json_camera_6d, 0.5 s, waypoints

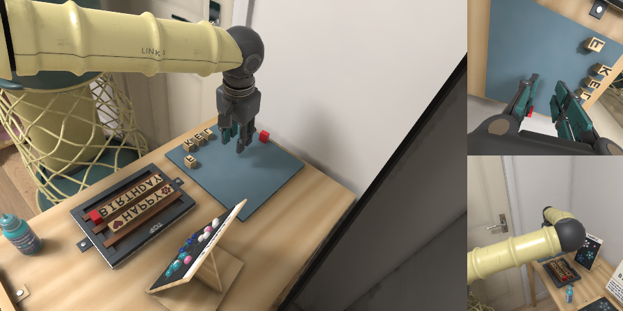R 8 -43 685, -1 61 80, -78 -50 37, 32. Camera 536, 10 -69 -71
{"arm": {"position": [0.008, -0.043, 0.685], "rotation": [-0.625, 0.616, -0.479, -0.780, -0.503, 0.371], "gripper": 0.032}}

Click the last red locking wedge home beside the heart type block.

{"arm": {"position": [0.093, -0.092, 0.748], "rotation": [-0.590, 0.736, -0.333, -0.801, -0.483, 0.354], "gripper": 0.032}}
